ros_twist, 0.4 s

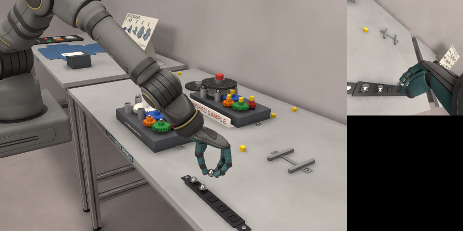R 385 -461 79, 0 0 -100, 84 -55 0, 11, tips 13 26 104, 18 50 106, 3 49 105. Base. Camera 15 -911 457, 47 79 -40, 86 -52 0

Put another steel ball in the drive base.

twist: {linear: {x: -0.003, y: 0.181, z: 0.062}, angular: {x: 0.01, y: 0.00, z: -0.07}}
gripper: {position: 0.000}
thumb: {thumb_x: 0.000, thumb_y: 0.002, thumb_z: -0.001}
index: {index_x: 0.000, index_y: 0.000, index_z: 0.000}
middle: {middle_x: 0.000, middle_y: 0.000, middle_z: 0.000}
cmd_vel: {linear: {x: 0.000, y: 0.000}, angular: {z: 0.000}}
